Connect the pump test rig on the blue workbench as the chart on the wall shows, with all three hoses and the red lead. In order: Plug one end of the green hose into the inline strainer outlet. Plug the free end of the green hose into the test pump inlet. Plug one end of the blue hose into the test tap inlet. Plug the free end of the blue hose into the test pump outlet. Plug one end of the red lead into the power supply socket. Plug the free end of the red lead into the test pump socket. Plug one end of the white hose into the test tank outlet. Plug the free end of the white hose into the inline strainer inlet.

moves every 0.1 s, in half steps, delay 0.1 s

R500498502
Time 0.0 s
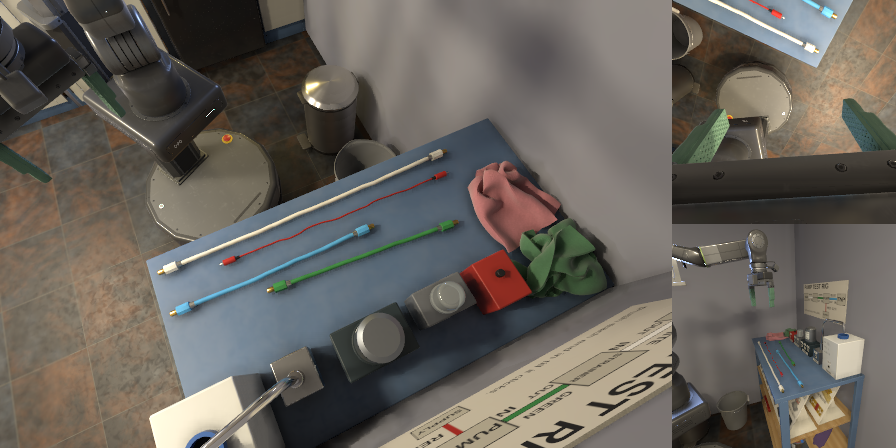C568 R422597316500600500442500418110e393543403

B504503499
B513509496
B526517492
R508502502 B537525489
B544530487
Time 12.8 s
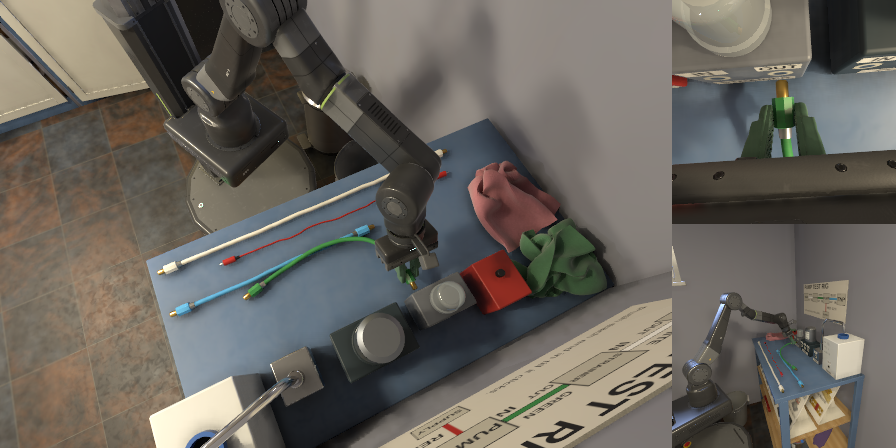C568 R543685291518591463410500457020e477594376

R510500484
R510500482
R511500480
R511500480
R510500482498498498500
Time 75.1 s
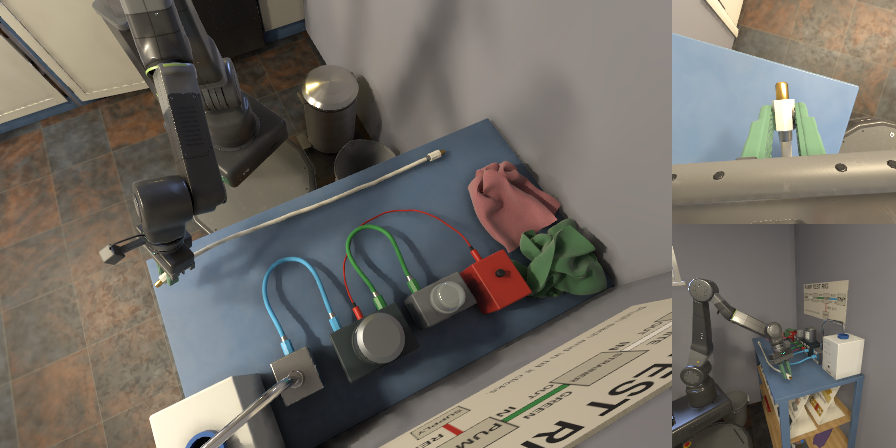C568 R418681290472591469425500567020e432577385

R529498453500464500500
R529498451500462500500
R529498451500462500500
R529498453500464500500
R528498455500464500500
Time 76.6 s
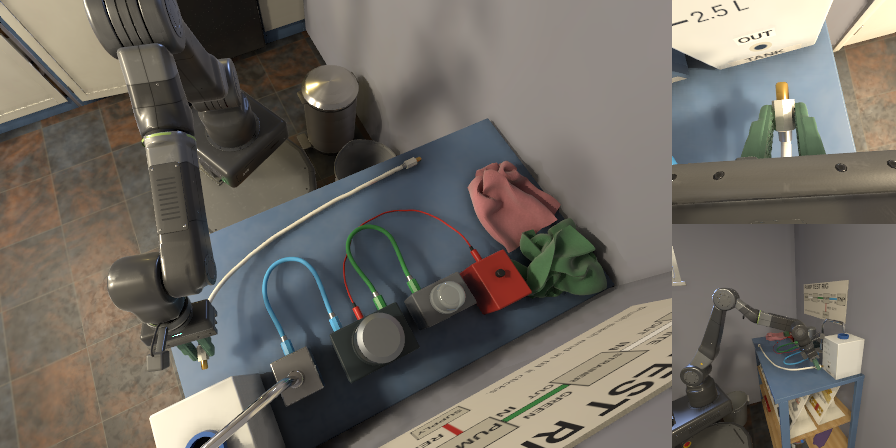C568 R442682252514591461406500467020e436589359

R519520478498480500500
R513512488498490500500
R507504497500496500500
hold
hold
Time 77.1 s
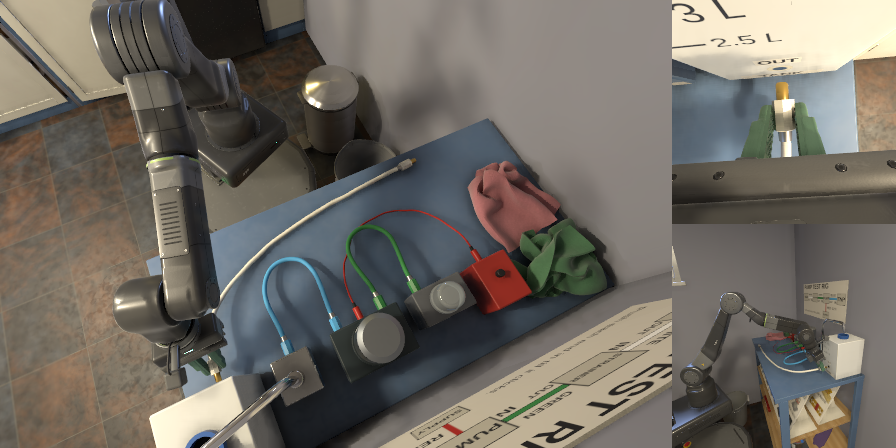C568 R446686248518591463410500457020e437593355

hold
hold
R497496503
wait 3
R506498493500498500500
R509500486500496500500
R512500482
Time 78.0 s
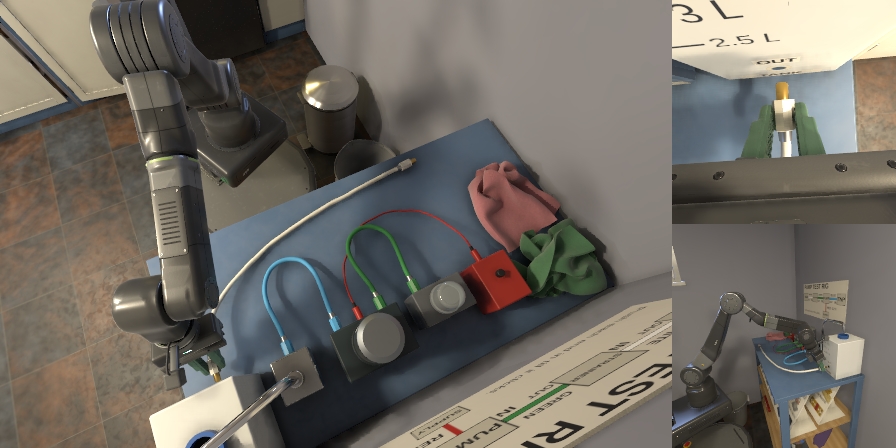C568 R446686247518591463410500457020e437594353

R512498482
R512498484
R512498482
R512498482
R510498482
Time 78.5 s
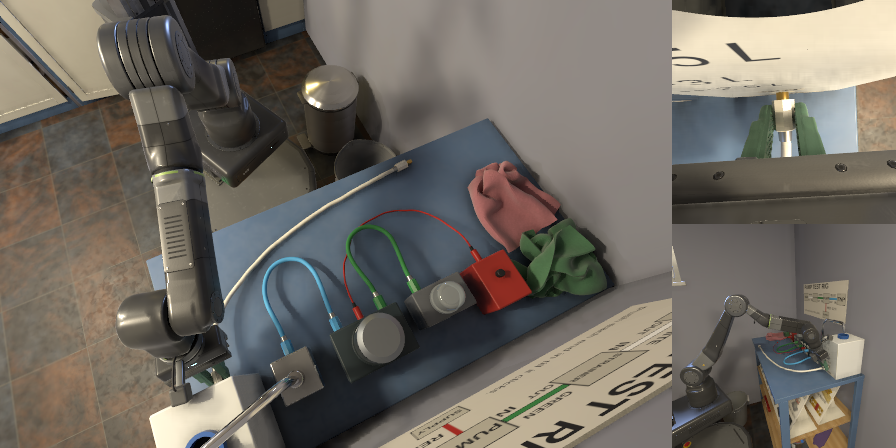C568 R448686243518591463410500456020e438596350

R510498484
hold
R505500495
R504500501
R503500505
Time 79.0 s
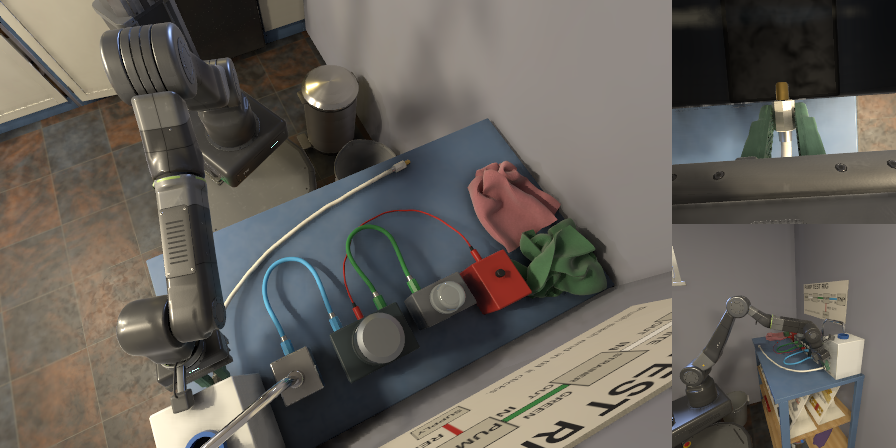C568 R449686242518591464410500456020e438597349

R500500508
hold
hold
R502500509502500500516
hold
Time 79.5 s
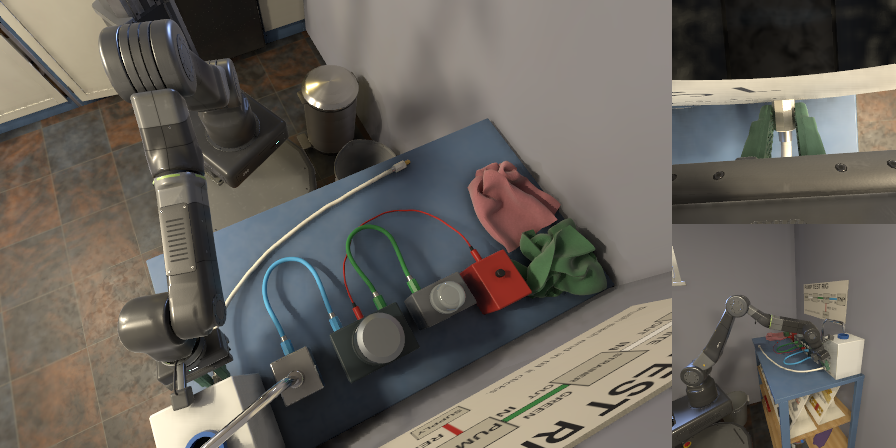C568 R449686242518591462410500457020e438596350

hold
R500500508
hold
hold
R500496502
R497484505
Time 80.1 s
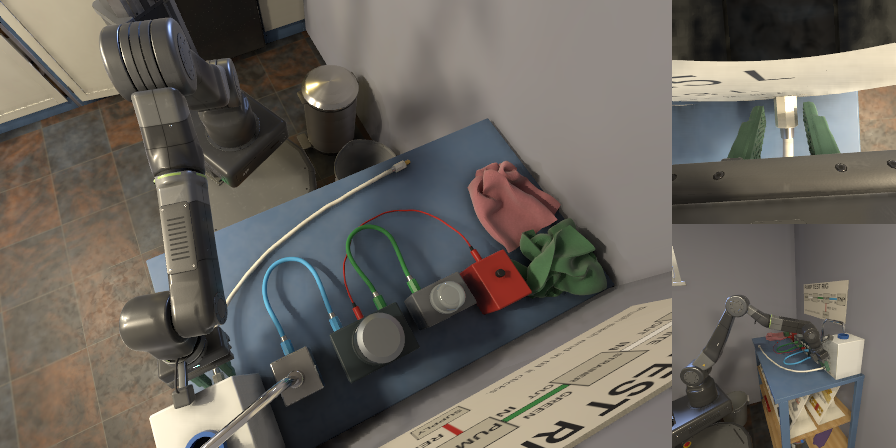C568 R449686242518591463410500456036e438596350

R495468513500496500500
R492446535500488500500
R496434556500478500500
R520446576498472500500
R549470586500468500500
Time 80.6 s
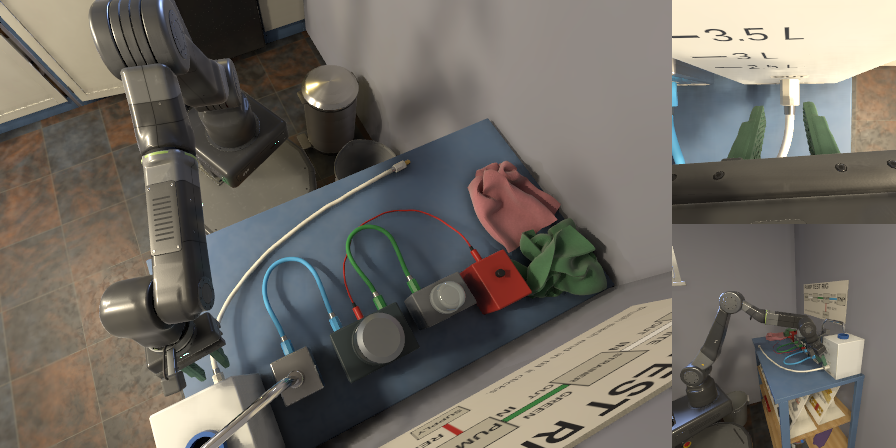C568 R448675251522591465416500446036e436588361

R567486588500466500500
R569494585500466500500
R575500588502466498500
R579502589502466498500
R581502587500468500500
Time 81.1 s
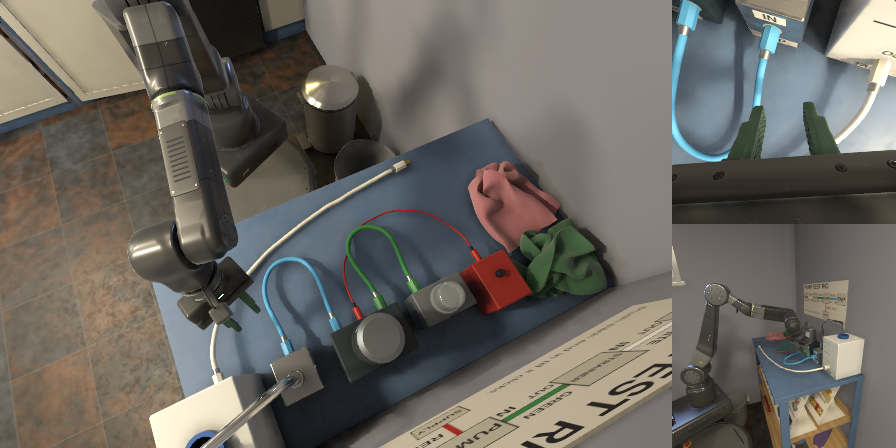C568 R464672272531591473434500425036e438582374

R581498587500468500500
R582496585500466500500
R580496583500466500500
R576498584500468498500
R571496585502468498500
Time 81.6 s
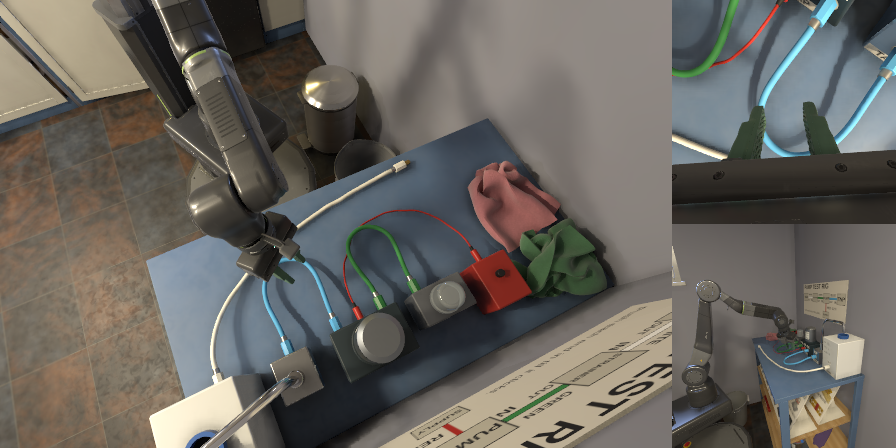C568 R486672295538591483460499408036e441578386

R569494587502466500500
R567494586500466500500
R567494588500468498500
R571496589500468498500
R574500592500466498500
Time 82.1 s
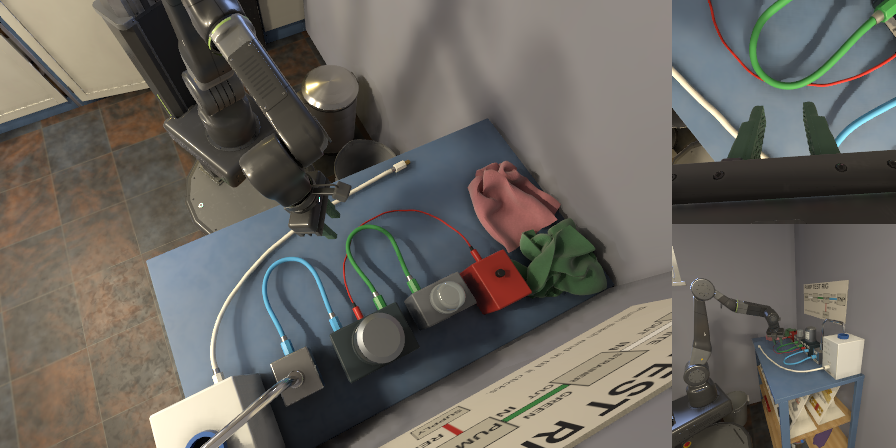C568 R507671321542591497493500400036e443576396

R576502594502466500500
R576504592502468500500
R576504590500468498500
R576508590500466498500
R575512588500466498500
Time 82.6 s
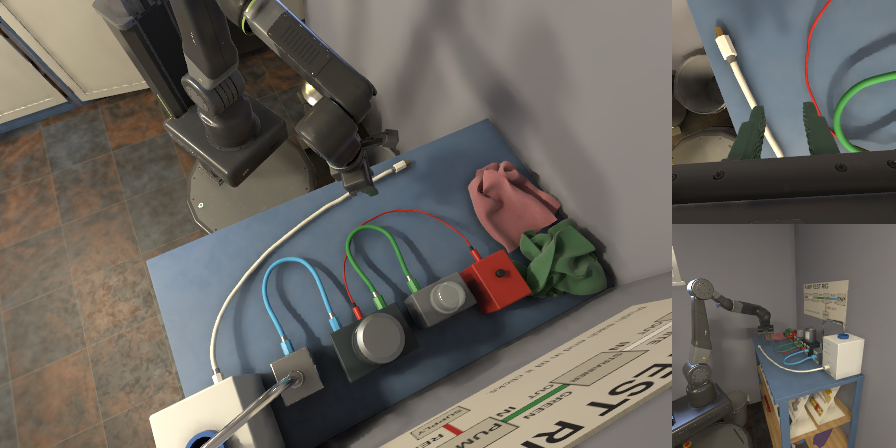C568 R527672346541591510524500403036e448576401

R566522582500468500500
R552528573502472500500
R536524551502480498500
R522516529500488498500
R512506513
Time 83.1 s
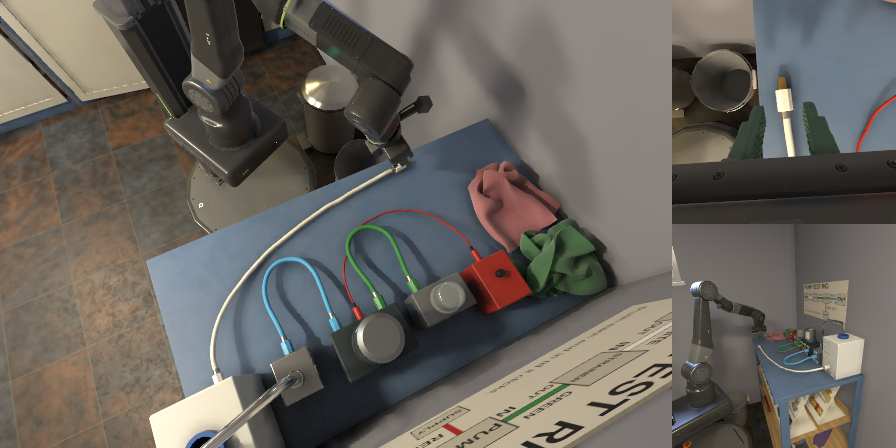C568 R542679364537591520547500412036e457578401

hold
hold
hold
R498500502
R498502502
R500514498500498500500
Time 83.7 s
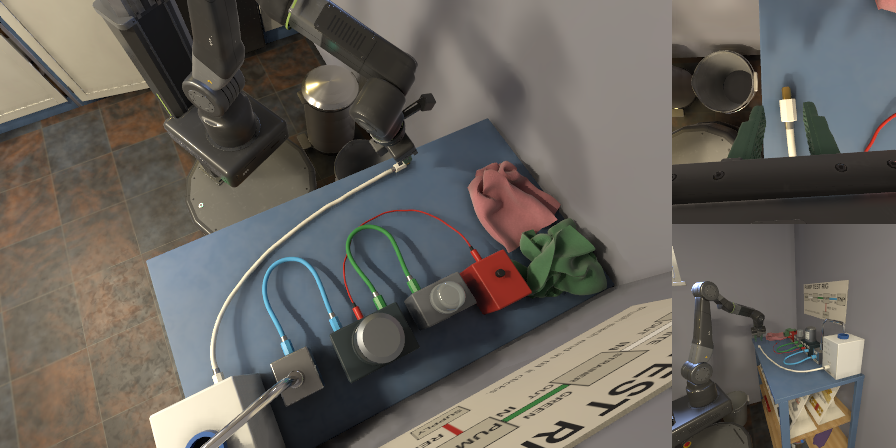C568 R543679365537591520548500412036e457578401

R503530497
R501550494
R499560494
R497552497
R496536499
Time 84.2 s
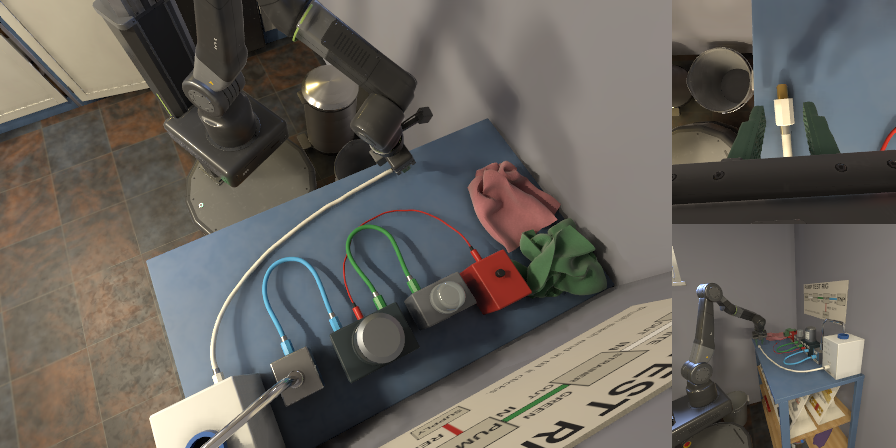C568 R544691364536591521549500413036e464581397

R498516502
R498504502500498500500
hold
hold
hold
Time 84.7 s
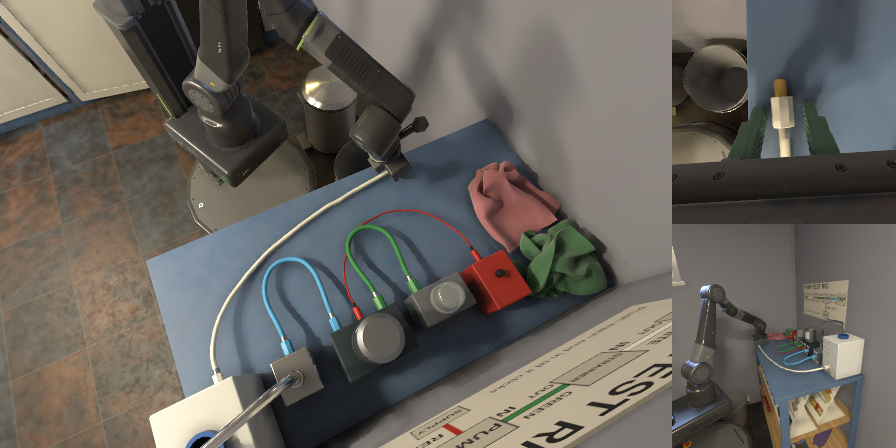C568 R543694363536591521549500413036e465582397

hold
hold
R498498500
hold
hold
hold
R498500500500500500464
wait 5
R498490502500502500500
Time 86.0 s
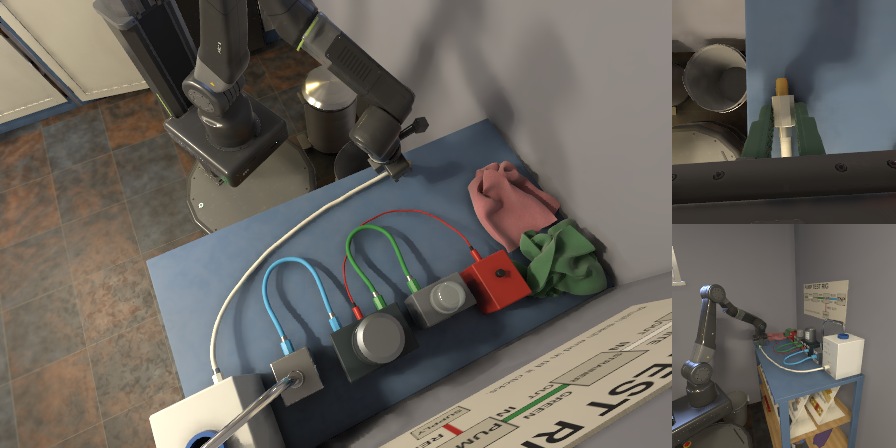C568 R543694363536591521549500413020e465582396

R498478500500504500500
R499464494500512500500
R501452486500524500500
R504444480500532500500
R505444477498536500500
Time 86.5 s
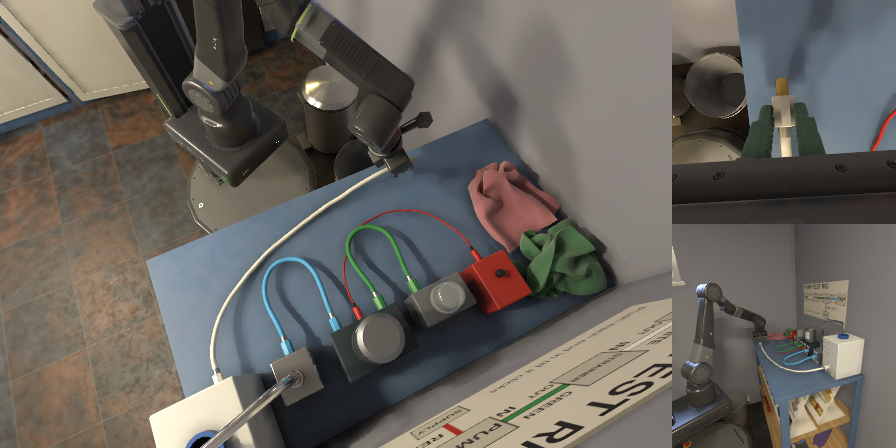C568 R544684361539591515534501406020e459579400

R506454471498538500500
R508466463500540500500
R510480455500538500500
R513490450500538498500
R512498445500538500500
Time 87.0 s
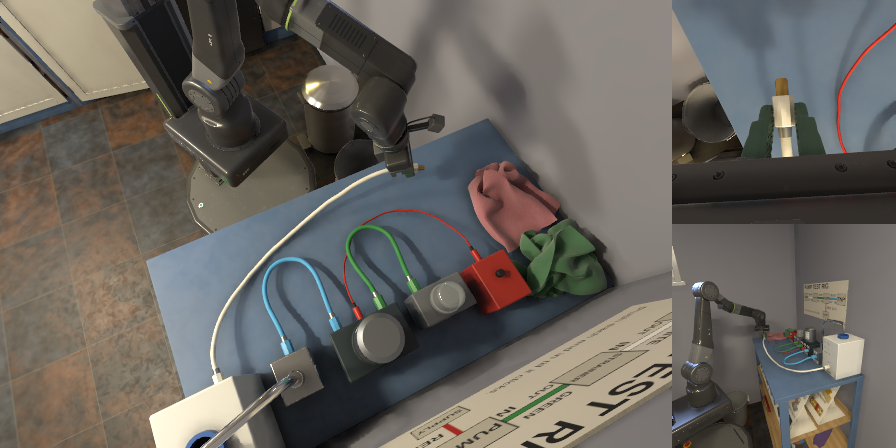C568 R547677350542591500499501400020e458578400

R510502443498538500500
R511500441498538500500
R511498441500540500500
R511500439500540500500
R511500441498538500500
